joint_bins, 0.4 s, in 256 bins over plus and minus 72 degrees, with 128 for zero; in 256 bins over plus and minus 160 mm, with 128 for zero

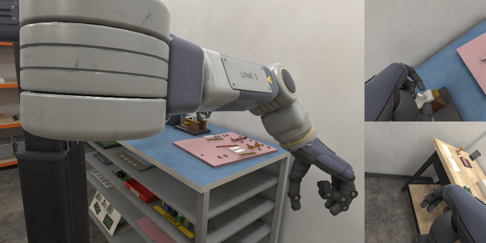R joints 65 97 -94 113 64 -60 58, 493 -240 175, 1 0 -100, 100 0 1, 49, tips 15 14 125, 24 79 126, 6 78 125, -10 40 66, -21 40 60. L joints 77 54 -14 51 28 -69 -25, 350 765 78, 4 1 -100, -74 -67 -3, 14, tips 17 -27 106, 18 -66 107, 7 -45 62, -11 -43 56, -22 -42 51. Torso joints 620. Base. Camera 251 -658 428, -2 97 -25, 100 3 4

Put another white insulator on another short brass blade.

128 128 128 128 128 128 128 131 128 128 128 128 128 128 128 128 128 128 128 128 128 128 128 128 131 128 130 128 123 130 37 128 128 128 128 127 128 128 129 135 128 129 133 128 130 132 128 128 128 128
